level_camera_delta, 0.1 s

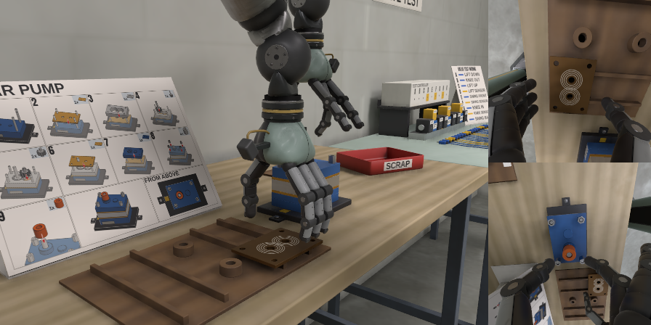R 119 114 857, 0 100 0, 74 0 -67, 46, tips 0 -32 145, 23 102 129, 0 31 147, -23 102 129. L 54 221 629, 0 100 0, -74 0 67, 102, tips 0 60 145, 23 -59 147, 0 -59 147, -23 -59 147. Base. Camera 287, 0 21 98, 100 1 0

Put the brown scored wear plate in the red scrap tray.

R521467518500500500501i500500500m500500500r500500500 L500500500500500500501t500501500i500499500m500499500r500499500 B500500500
